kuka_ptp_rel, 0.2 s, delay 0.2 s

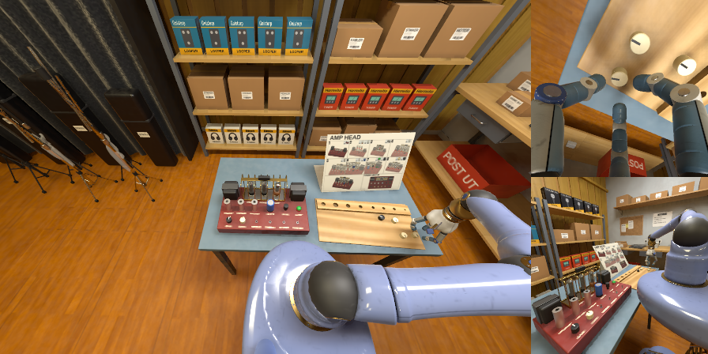R joints 96 70 57 76 -61 65 -32, 295 -512 62, 0 0 -100, 100 0 0, 36, tips 0 -26 147, 22 13 146, -22 13 147. Torso joints 597. Base. Head 0 52. Camera 15 151 795, 61 0 -79, 0 -100 0

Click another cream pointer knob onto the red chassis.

PTP_REL {A1 -0.34, A2 1.16, A3 -0.66, A4 -0.29, A5 -0.77, A6 -0.93, A7 0.28}
